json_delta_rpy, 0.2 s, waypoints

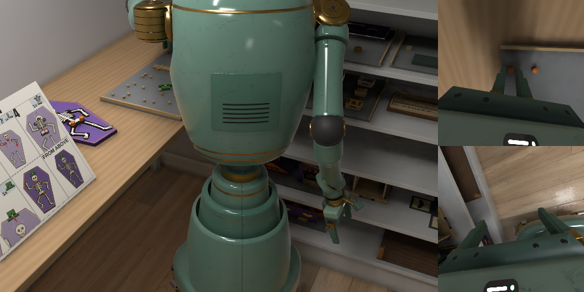R -29 -339 468, 0 -29 -96, -84 52 -16, 110. L 665 252 819, 0 0 -100, -62 -78 0, 21. Base. Camera -1276 98 1648, 83 -2 -56, -3 -100 0

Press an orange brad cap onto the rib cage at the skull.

{"right": {"position": {"x": -0.9, "y": -0.2, "z": 0.4}, "rotation": {"roll": 0.0, "pitch": -0.3, "yaw": -0.3}}, "left": {"position": {"x": 0.8, "y": 0.9, "z": 0.0}, "rotation": {"roll": 0.1, "pitch": -0.3, "yaw": 0.9}}, "base": {"forward": 0.3, "left": 0.3, "turn_left": 0.0}}
